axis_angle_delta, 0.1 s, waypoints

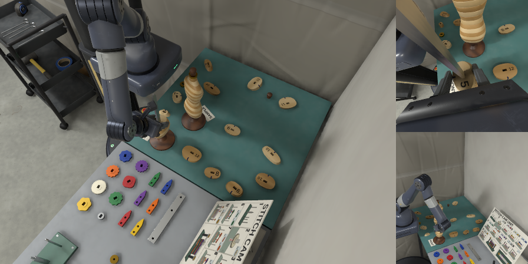R 297 -184 132, -2 71 -71, 100 3 0, 50. Base. Camera 727 -592 986, -28 44 -85, 84 55 1

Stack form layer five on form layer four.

position: 0.0 0.0 -0.2; rotation: 0.45 0.87 0.19 0.4; gripper: 6.4
base: 0.0 0.0 -0.1
